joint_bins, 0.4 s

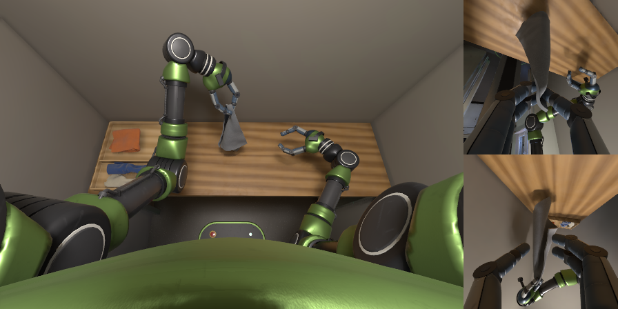R joints 33 -9 99 82 -68 156, 478 -211 197, 26 88 -38, -95 17 -26, 34, tips 0 -26 145, 12 26 146, -12 25 146. L joints -9 26 103 58 -105 162, 512 7 360, -38 -33 -86, 42 -89 16, 0, tips 0 8 146, 12 -5 148, -12 -4 147. Torso joints 795. Base. Head 0 66. Camera 93 -1 918, 41 0 -91, 0 -100 0

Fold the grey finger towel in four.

110 148 98 134 110 133 55 128 129 128 128 126 128 128 126 128 128 128 128 128 128 128 0 128 128 128 128 128 128 128 128 128 128 128 128 128 128 128
